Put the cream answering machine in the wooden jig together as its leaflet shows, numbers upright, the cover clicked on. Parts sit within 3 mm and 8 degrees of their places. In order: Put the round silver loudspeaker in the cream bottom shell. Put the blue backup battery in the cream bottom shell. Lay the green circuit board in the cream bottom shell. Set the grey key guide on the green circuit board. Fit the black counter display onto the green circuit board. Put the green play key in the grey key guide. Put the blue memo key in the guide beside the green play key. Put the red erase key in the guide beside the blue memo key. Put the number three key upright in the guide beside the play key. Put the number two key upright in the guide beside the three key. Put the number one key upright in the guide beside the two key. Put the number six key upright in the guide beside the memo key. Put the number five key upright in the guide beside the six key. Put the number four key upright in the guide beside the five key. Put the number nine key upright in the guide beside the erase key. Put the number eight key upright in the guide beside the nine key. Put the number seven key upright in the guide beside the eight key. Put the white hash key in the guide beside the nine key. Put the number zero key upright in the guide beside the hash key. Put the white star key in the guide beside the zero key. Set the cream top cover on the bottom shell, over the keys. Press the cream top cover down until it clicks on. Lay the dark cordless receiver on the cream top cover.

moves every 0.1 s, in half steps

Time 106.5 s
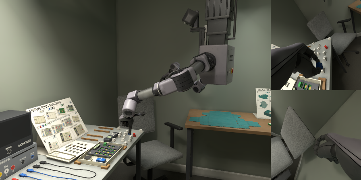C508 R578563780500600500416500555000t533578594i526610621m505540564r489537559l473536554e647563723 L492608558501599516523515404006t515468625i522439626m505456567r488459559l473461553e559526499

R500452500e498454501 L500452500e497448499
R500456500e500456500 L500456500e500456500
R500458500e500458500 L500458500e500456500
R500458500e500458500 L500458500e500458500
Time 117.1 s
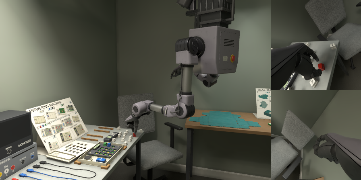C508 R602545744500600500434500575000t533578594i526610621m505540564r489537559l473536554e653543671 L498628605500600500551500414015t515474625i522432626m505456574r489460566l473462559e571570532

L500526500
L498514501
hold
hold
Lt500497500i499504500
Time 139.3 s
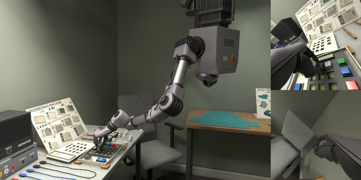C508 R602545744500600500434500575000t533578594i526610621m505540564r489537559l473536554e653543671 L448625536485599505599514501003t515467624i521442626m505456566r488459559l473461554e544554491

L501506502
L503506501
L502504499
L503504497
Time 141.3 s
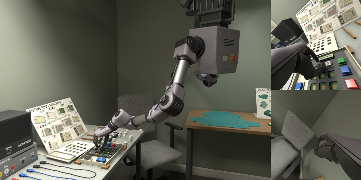C508 R602545744500600500434500575000t533578594i526610621m505540564r489537559l473536554e653543671 L449624536485599504599515501011t515472624i522435625m505457574r489460566l473463559e545554490

L501488502
hold
L500500500
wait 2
L508488510500508500500t500503500i500497500
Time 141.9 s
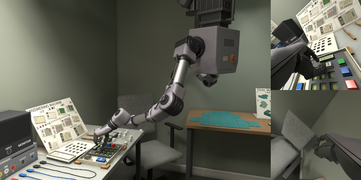C508 R602545744500600500434500575000t533578594i526610621m505540564r489537559l473536554e653543671 L449622536485599504599515501011t515472624i522436625m505457574r489460566l473463559e545553489

L516476522500518500500
L522482532499528498500
L527494539499536498500
L531500544499538498500
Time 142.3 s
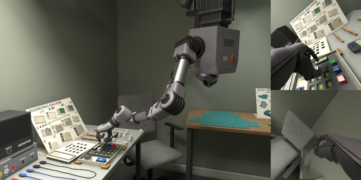C508 R602545744500600500434500575000t533578594i526610621m505540564r489537559l473536554e653543671 L454619542487599506597514482015t515475624i522433625m505457574r489460566l473463559e545551486

L530500542499538498500
L529500545499538498500
L529500545499538498500
L529500545499538496500
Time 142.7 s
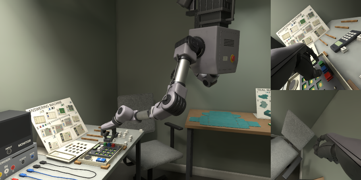C508 R602545744500600500434500575000t533578594i526610621m505540564r489537559l473536554e653543671 L460619552490599508589513456015t515475624i522433625m505457574r489460566l473463559e547552486

L529498545499538496500
L530498542499538498500
L530500542499538498500
L531500544499540498500
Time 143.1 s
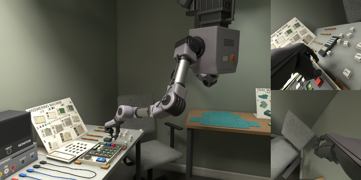C508 R602545744500600500434500575000t533578594i526610621m505540564r489537559l473536554e653543671 L467619561494599509573511432015t515475624i522433625m505457574r489460566l473463559e546553488

L529498545497538499500
L529500545497538499500
L529500545499538498500
L529498545499540498500
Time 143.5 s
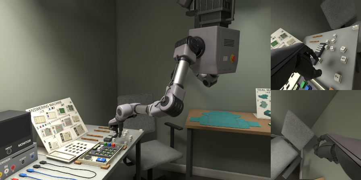C508 R602545744500600500434500575000t533578594i526610621m505540564r489537559l473536554e653543671 L473619571497600509551510415015t515475624i522433625m505457574r489460566l473463559e545555492

L531498544497540499500
L531500544497538499500
L529500545497538499500
L529500545497538499500
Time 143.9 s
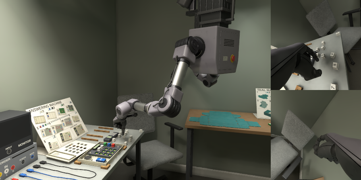C508 R602545744500600500434500575000t533578594i526610621m505540564r489537559l473536554e653543671 L480619581499600508525508403015t515475624i522433625m505457574r489460566l473463559e543558500

L529500545497538499500
L531500544497538499500
L529500545498538501500
L529500545498538501500
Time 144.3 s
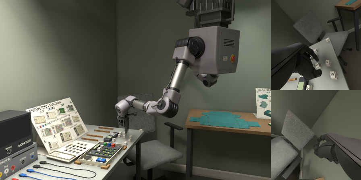C508 R602545744500600500434500575000t533578594i526610621m505540564r489537559l473536554e653543671 L486619590501600506497506400015t515475624i522433625m505457574r489460566l473463559e542562510

L531500546497538499500
L531498546497538499500
L531500544498538501500
L529500545498538501500
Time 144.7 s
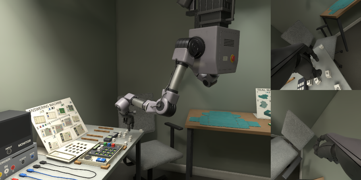C508 R602545744500600500434500575000t533578594i526610621m505540564r489537559l473536554e653543671 L493619600502600504469505405015t515475624i522433625m505457574r489460566l473463559e543565524

L531500546498538501500
L529498545498538501500
L530500542496538501500
L529500545498538501500
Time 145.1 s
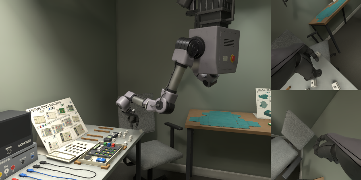C508 R602545744500600500434500575000t533578594i526610621m505540564r489537559l473536554e653543671 L499619609502600502443503418015t515475624i522433625m505457574r489460566l473463559e543565539

L531500546498538501500
L531500546499538503500
L531500546499538503500
L531502544499538503500
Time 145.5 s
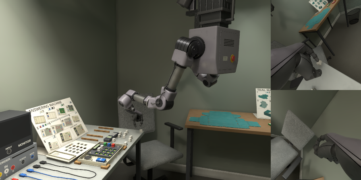C508 R602545744500600500434500575000t533578594i526610621m505540564r489537559l473536554e653543671 L506619619502600501422502437015t515475624i522433625m505457574r489460566l473463559e545563555

L528504543499536503500
L525518536498530501500
L518528526498522501500
L508522512
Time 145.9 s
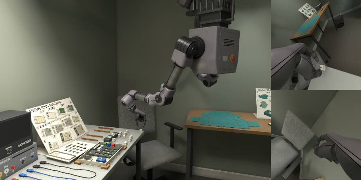C508 R602545744500600500434500575000t533578594i526610621m505540564r489537559l473536554e653543671 L511623627501600500410501456015t515475624i522433625m505457574r489460566l473463559e545559567

L503508503501504502500
hold
hold
hold
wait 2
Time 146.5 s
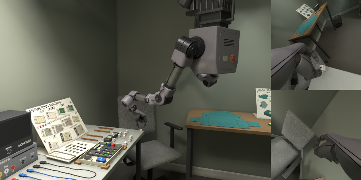C508 R602545744500600500434500575000t533578594i526610621m505540564r489537559l473536554e653543671 L512624627500600500410500457015t515475624i522433625m505457574r489460566l473463559e546559568

L498516501498496501500
L497530503
L499532503500496500500
L500526500500498500500
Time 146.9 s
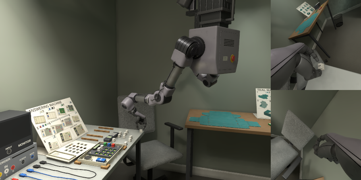C508 R602544744500600500434500575000t533578594i526610621m505540564r489537559l473536554e653543671 L511629628500600500411500455015t515475624i522433625m505457574r489460566l473463559e544558569

L501516497
L500506500
hold
Lt500498500i500501500
Lt500495500i499504500
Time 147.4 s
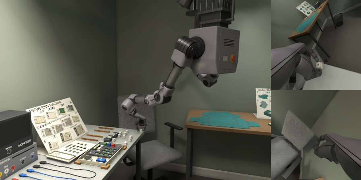C508 R602545744500600500434500575000t533578594i526610621m505540564r489537559l473536554e653543671 L511631627500600500411500455014t515474624i522433625m505457574r489460566l473463559e544557570

hold
Lt500496500i499504500
Lt500496500i499504500
Li499504500
L500496500t500499500i500502500
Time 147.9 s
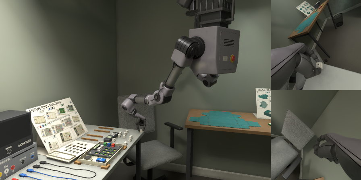C508 R602545744500600500434500575000t533578594i526610621m505540564r489537559l473536554e653543671 L511631627500600500411500455007t515469624i522438626m505457574r489460566l473463559e544557570

L500476500t501497499i500504499
L500454500500498500500t501495498i500505498m500500497r500500497l500500498
L495442491500490500500t501493498i500506498
L490448482500480500500m500500497r500500497l500500497
